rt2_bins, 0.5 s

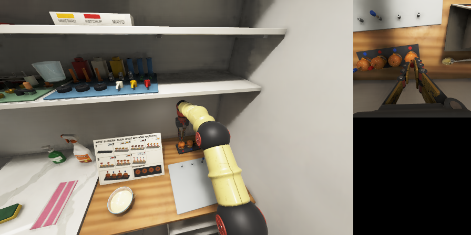R 749 123 143, -1 0 -100, -16 99 0, 11. Base. Camera 70 190 807, 82 -3 -57, -4 -100 0

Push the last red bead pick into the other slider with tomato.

0 131 127 125 128 128 128 241 128 128 128
